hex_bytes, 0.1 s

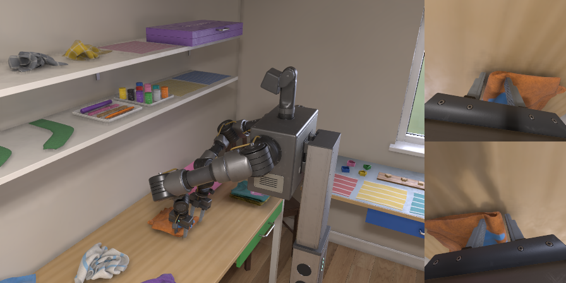R -66 1128 1696, -20 97 -9, 88 14 -45, 42. L -135 1130 1566, -5 97 22, -88 -15 45, 42. Base. Camera 1152, 1 38 92, 100 -2 0

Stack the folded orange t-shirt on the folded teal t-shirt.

8038028108008008009EF8027FE80D8008008009E7800800800
